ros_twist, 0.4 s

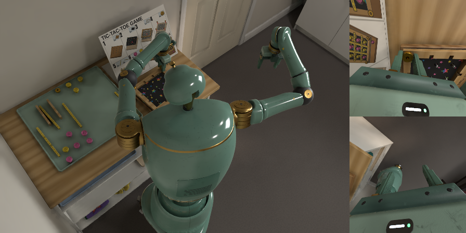R 405 -509 204, 0 0 -100, -17 -99 0, 75. L 619 -5 56, -1 1 -100, -94 -33 0, 27. Base. Camera -499 257 1386, 50 -17 -85, -23 -97 5

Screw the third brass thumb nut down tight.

right_twist: {linear: {x: 0.000, y: 0.000, z: 0.000}, angular: {x: 0.00, y: 0.00, z: 0.00}}
right_gripper: {position: 0.075}
left_twist: {linear: {x: 0.000, y: 0.001, z: 0.001}, angular: {x: -0.02, y: 0.00, z: 0.00}}
left_gripper: {position: 0.021}
cmd_vel: {linear: {x: 0.000, y: 0.000}, angular: {z: 0.000}}
